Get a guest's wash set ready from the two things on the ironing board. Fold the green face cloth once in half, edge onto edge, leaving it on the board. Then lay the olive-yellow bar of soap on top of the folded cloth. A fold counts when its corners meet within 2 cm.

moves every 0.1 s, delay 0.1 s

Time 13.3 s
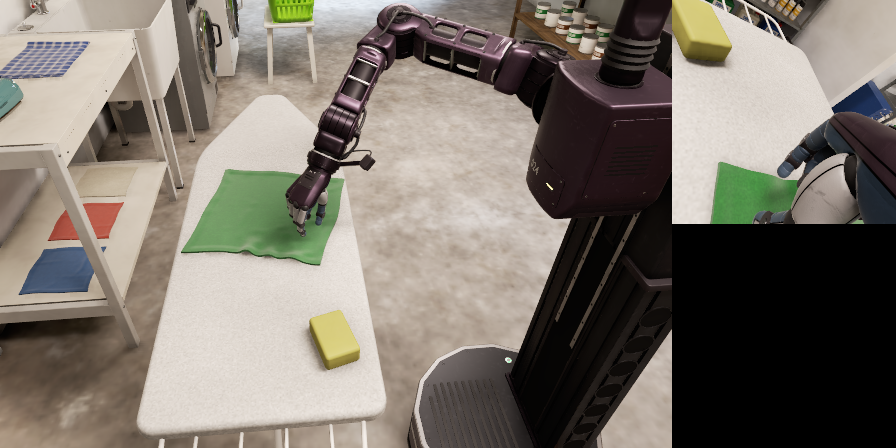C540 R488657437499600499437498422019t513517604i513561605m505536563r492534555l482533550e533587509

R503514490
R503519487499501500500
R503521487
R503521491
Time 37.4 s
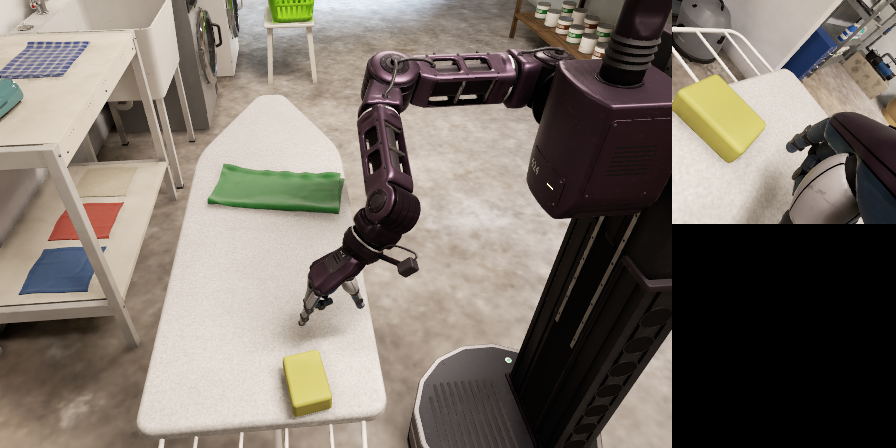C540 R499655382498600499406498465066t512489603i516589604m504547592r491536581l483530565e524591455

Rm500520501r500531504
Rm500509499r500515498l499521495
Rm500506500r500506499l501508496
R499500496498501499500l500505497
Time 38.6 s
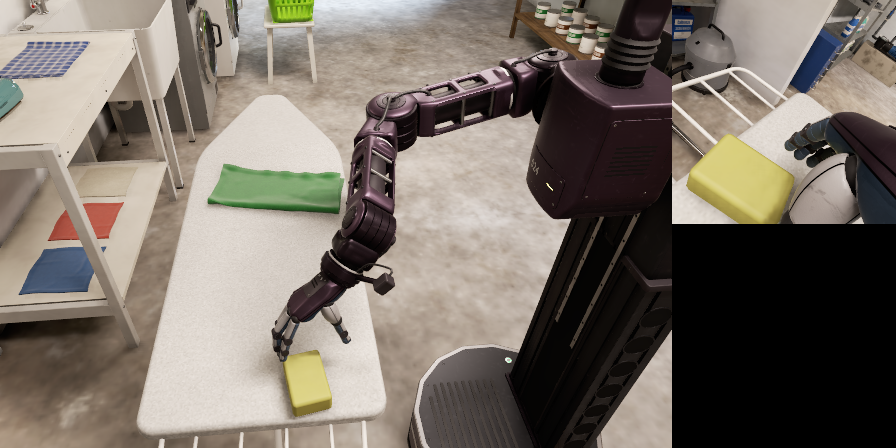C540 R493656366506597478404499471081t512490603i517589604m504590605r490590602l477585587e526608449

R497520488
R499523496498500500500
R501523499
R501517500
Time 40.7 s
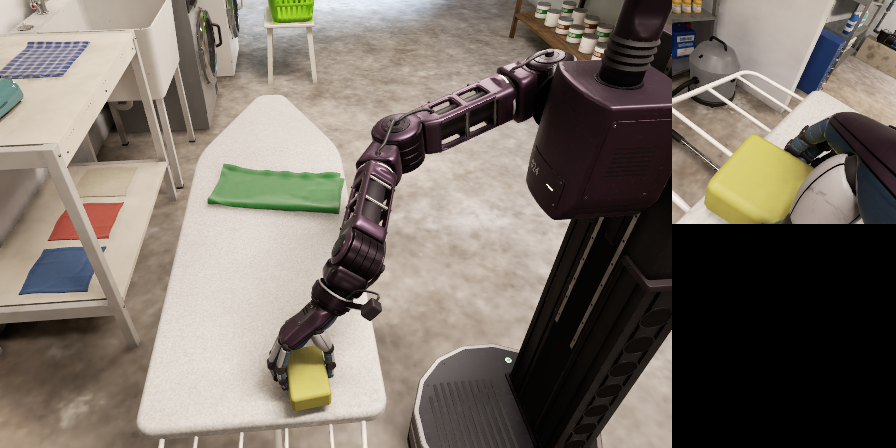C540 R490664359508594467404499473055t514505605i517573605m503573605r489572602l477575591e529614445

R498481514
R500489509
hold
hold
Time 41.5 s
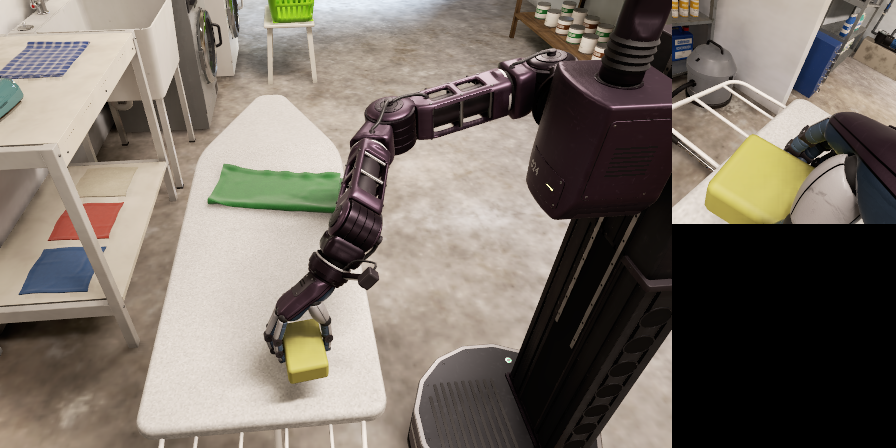C540 R489656365508594467404499473055t513505605i517573605m503573605r489572603l477575591e526609451

R493497540500504500500
R492497550500505500500
R491497555500505500500
R491497556500505500500
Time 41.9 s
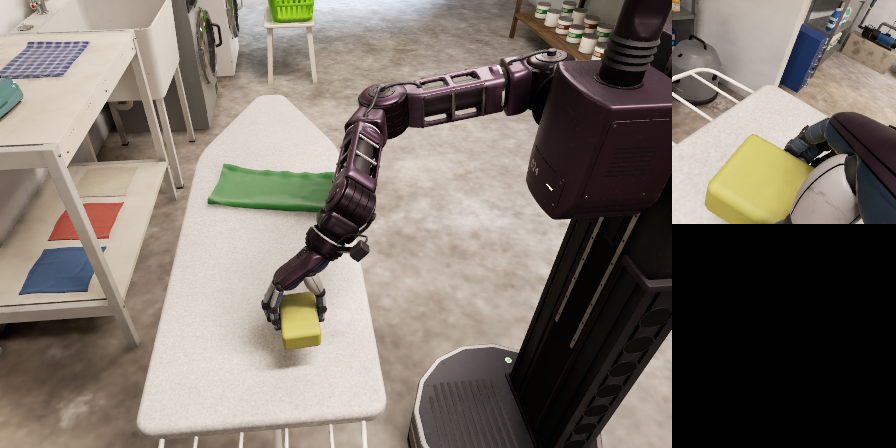C540 R486656379506594466402498478055t513505605i517573605m503573605r489572603l477575591e524609465

R491497557500505500500t499524497l499499500
R491497557500506500500
R492497556500506500500
R491497557501505500500t499524497r501497500l500498501
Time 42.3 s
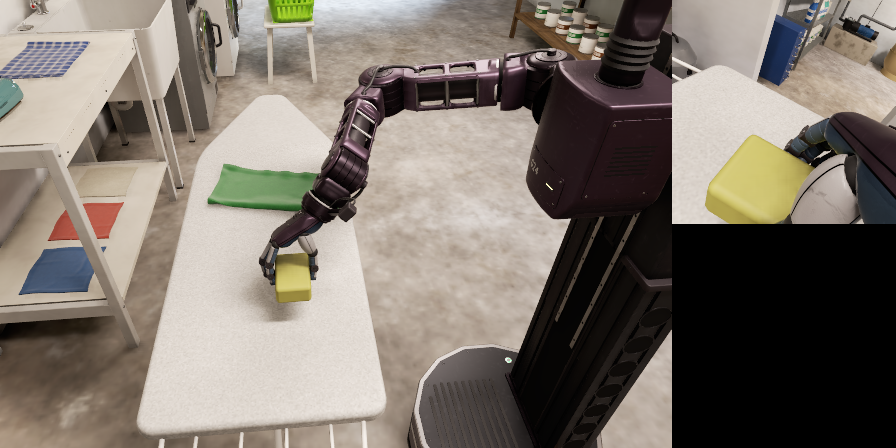C540 R481655404503594465401498487055t512505605i517573605m503573605r489572603l477575591e525608485

R491497556501505499500
R491497555500505499500
R491497556500506500500l500499500
R492497555500505500500
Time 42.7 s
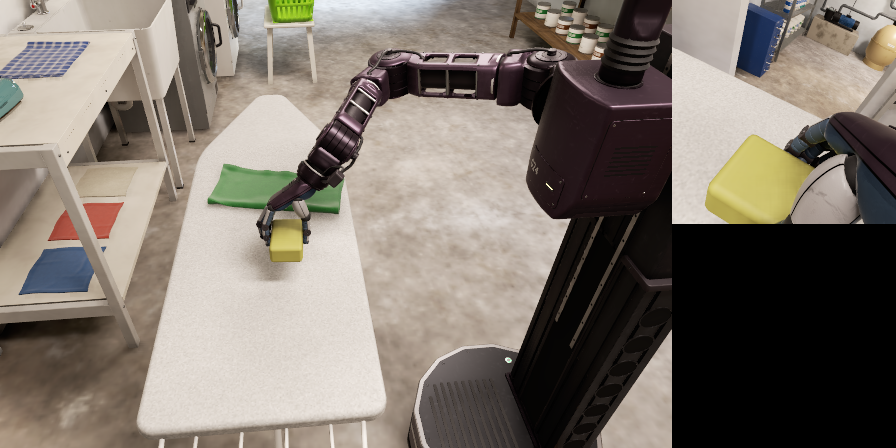C540 R477654428501594465400498494055t512505605i517573605m503573605r490572603l476575591e530607503

R491497556501505500500
R491497556501505500500
R491497557501506500500
R491497556500506500500
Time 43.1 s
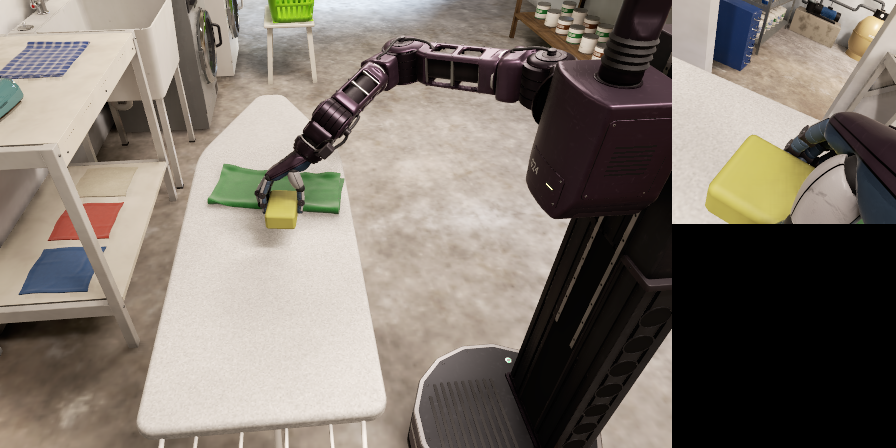C540 R474654448498594466400498500055t512505605i517573605m503573605r490572603l476575591e538605517

R491496556500506500500
R492497555500505500500
R491497555500506500500
R492500553501506500500
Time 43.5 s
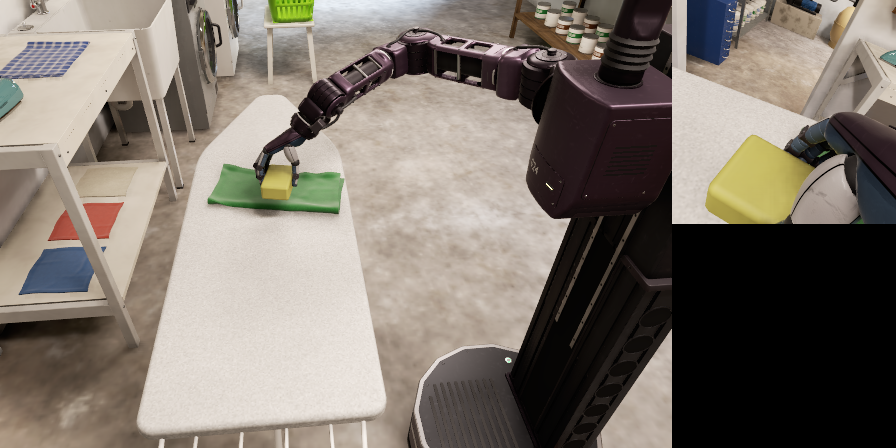C540 R469653474495594466400499509055t512505605i517573605m503573605r490573603l477575591e547604527

R494509542501504500500
R496519529500503501500
R498525515
R500525505
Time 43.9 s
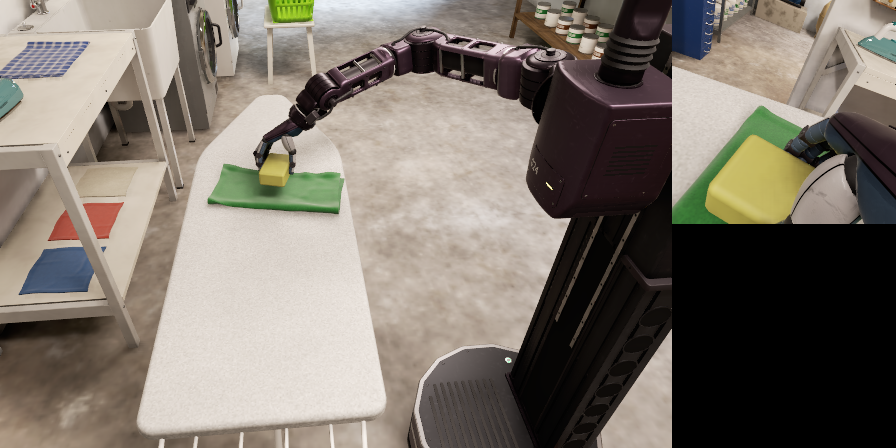C540 R466657489494594466401498514055t512505605i517573605m503573605r490573603l477575591e552604531

R501520499501500500500
R501512498
R501505499
hold
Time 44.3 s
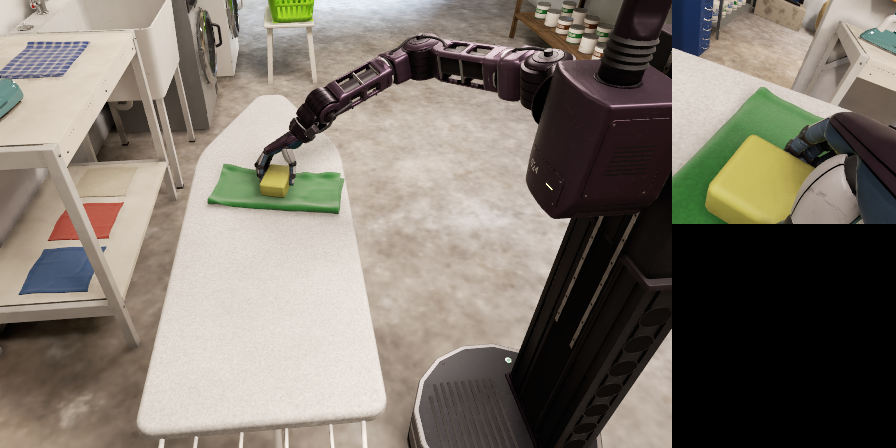C540 R466666490493594467401498515055t512505605i517573605m503573605r490573603l477575591e551608530

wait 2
Rt500512500i500492500m500498500r500498500
Rt499500500i500499500m500499500r500499500l500500501
Rt500498500i500502500m500502500r500502500l500502500
Rt500497500i500505500m500505500r500505500l500503499
R501500499t500493500i500510500m500509500r500510500l501506497
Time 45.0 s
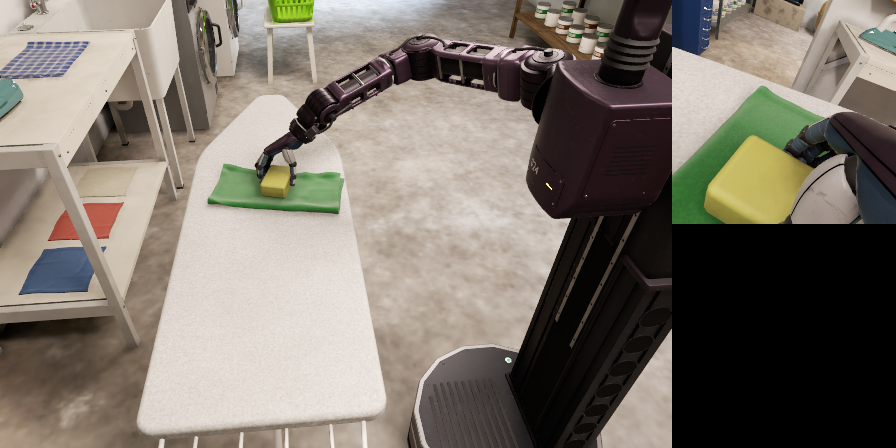C540 R466666490493594467401498515058t512502605i517573605m503573605r490573603l476577591e551608530

Rt500493500i500508500
Rt500496500
Rl499505498
R501494499l499503499
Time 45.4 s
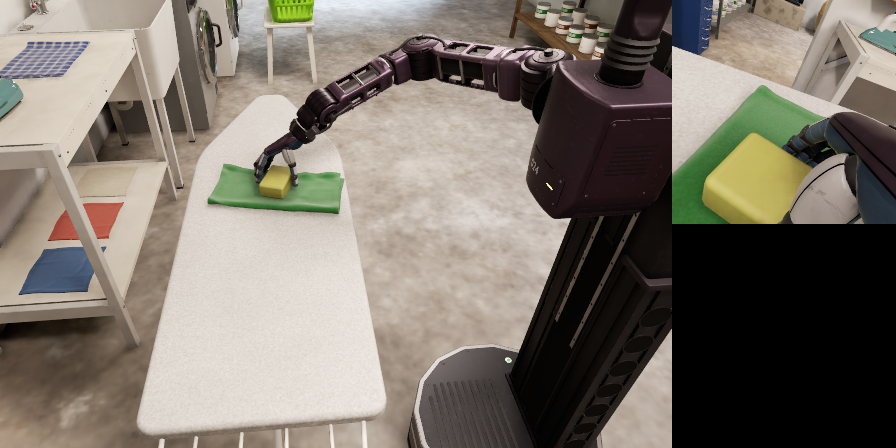C540 R466666490493594467401498515075t512495605i517583605m503582605r490582603l478580590e551608530

R501485499
R503474500t501500500e503486505
R505465500
R510460501
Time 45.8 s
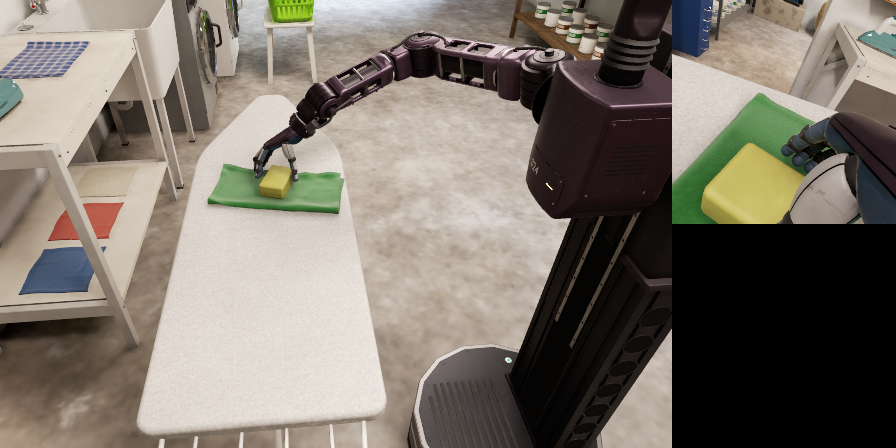C540 R466662490493594467401498515074t512496605i517583605m503582605r490582603l477583588e552606531

R515456503
R519455504
R521456504
R518464503
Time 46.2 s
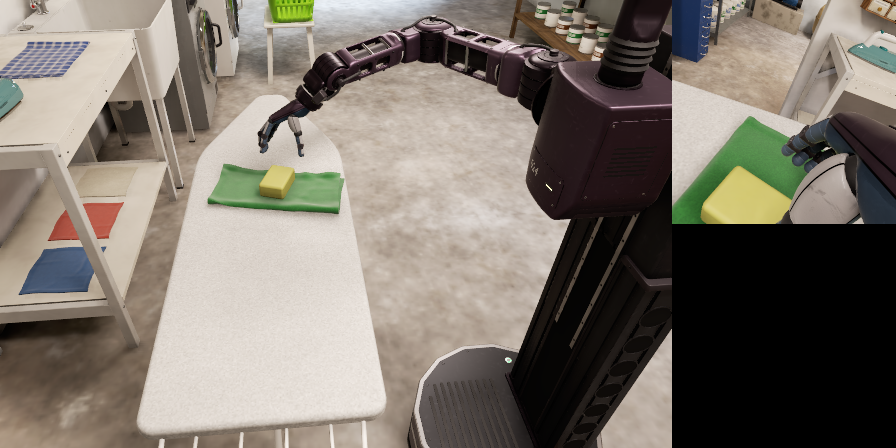C540 R470646491493594467401498515074t513496605i517583605m503582605r490583603l477583588e557599535

R513473502
R508484501
hold
hold
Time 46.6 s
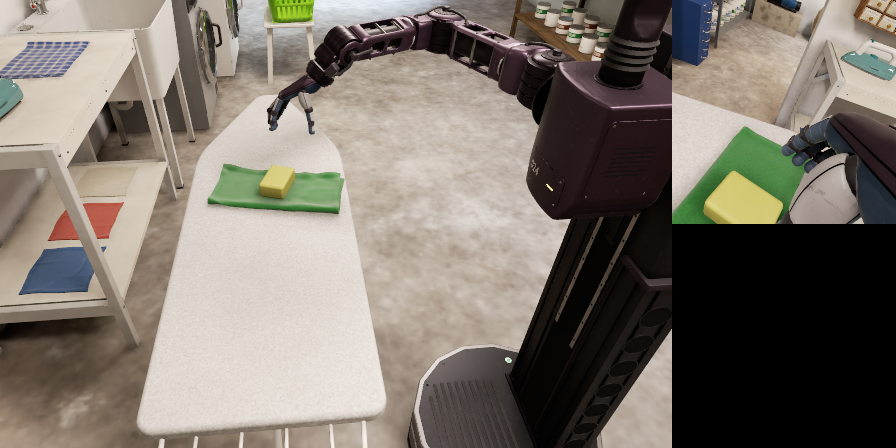C540 R477633493493594467401498515074t513496605i517583605m503582605r490583603l477583588e562596538

hold
hold
R501499499
R501499498
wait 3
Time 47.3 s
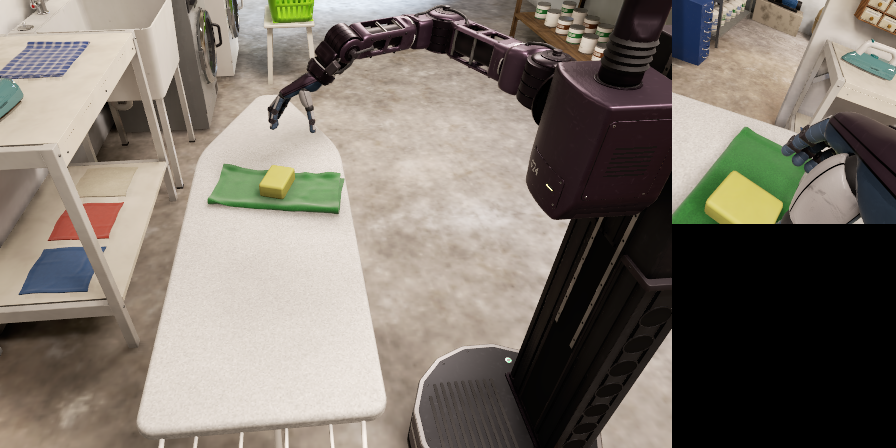C540 R477632493493594467401498515074t513496605i517583605m503582605r490583603l477583588e562596538

R501499499
hold
hold
hold
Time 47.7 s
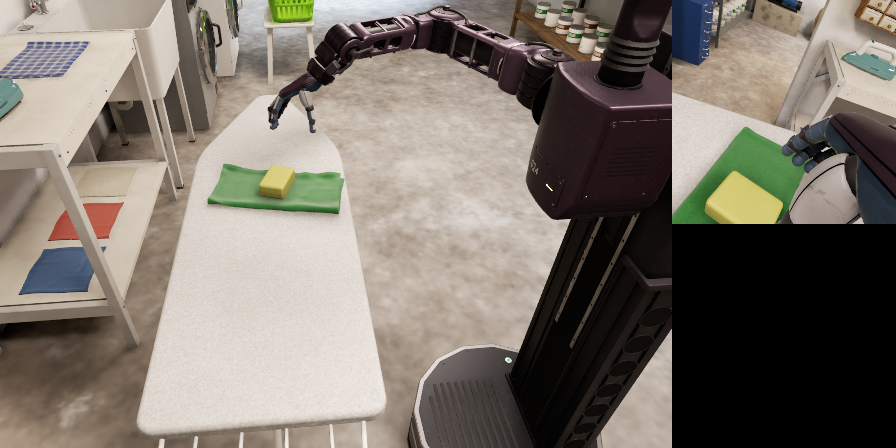C540 R477632493493594467401498515074t513496605i517583605m503582605r490583603l477583588e562596538

hold
hold
hold
hold
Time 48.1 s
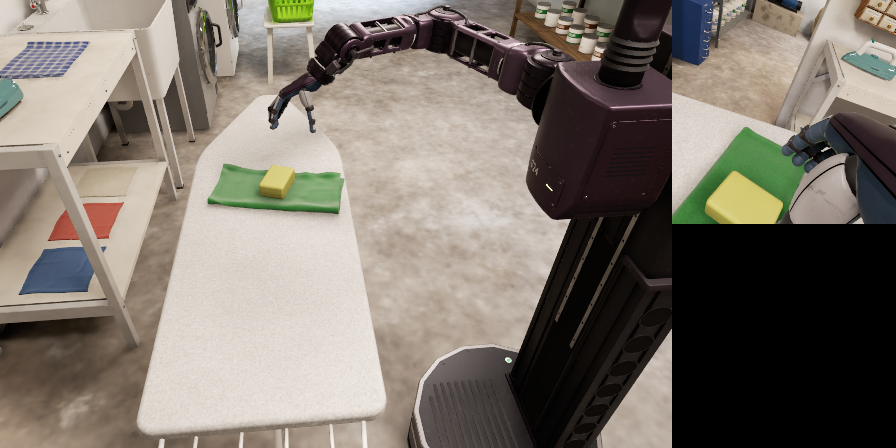C540 R477632493493594467401498515074t513496605i517583605m503582605r490583603l477583588e562596538

done
